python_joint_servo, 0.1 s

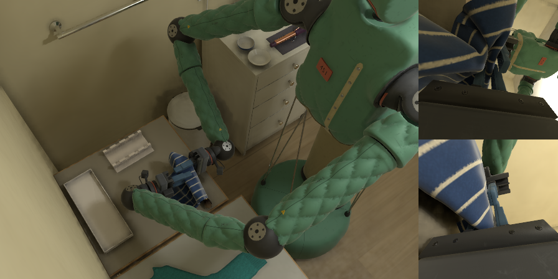R joints 40 50 -95 119 -63 -83 20, 627 -178 891, 99 1 14, -14 0 99, 25. L joints 67 3 -103 62 144 -114 -30, 602 -143 889, -99 9 -15, -15 1 99, 14. Torso joints 796. Base. Camera 908 455 2224, -29 -44 -85, -84 55 0
right.servo_j([0.695, 0.865, -1.659, 2.079, -1.102, -1.446, 0.346])
right.gripper.move(0.025)
left.servo_j([1.178, 0.057, -1.805, 1.081, 2.513, -1.987, -0.518])
left.gripper.move(0.014)
torso.move(0.796)
base.move(0.000, 0.000, 0.000)

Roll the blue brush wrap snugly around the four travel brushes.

right.servo_j([0.699, 0.862, -1.652, 2.071, -1.095, -1.437, 0.347])
left.gripper.move(0.011)
